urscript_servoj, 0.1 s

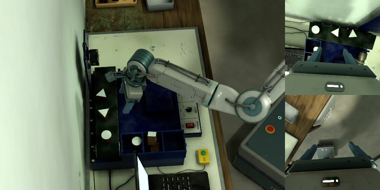R joints 48 0 68 0 -116 0, 724 -239 1084, 0 0 -100, 0 -100 0, 110. L joints 13 56 73 43 -80 38, 530 729 1004, 18 22 -96, 78 -63 0, 72. Torso joints 917. Camera -93 1339 2386, 36 -41 -84, -75 -66 0
servoj([0.8357, 0.0008, 1.1834, -0.0002, -2.0168, -0.0001]) # right
rq_move(0) # right
servoj([0.2345, 0.9712, 1.2754, 0.7584, -1.4004, 0.6575]) # left
rq_move(88) # left
set_torso([0.917])

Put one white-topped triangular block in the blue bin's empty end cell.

servoj([0.8355, 0.0012, 1.1840, 0.0006, -2.0176, 0.0000]) # right
servoj([0.3841, 0.8829, 1.0689, 0.6345, -1.3354, 0.5340]) # left
rq_move(96) # left
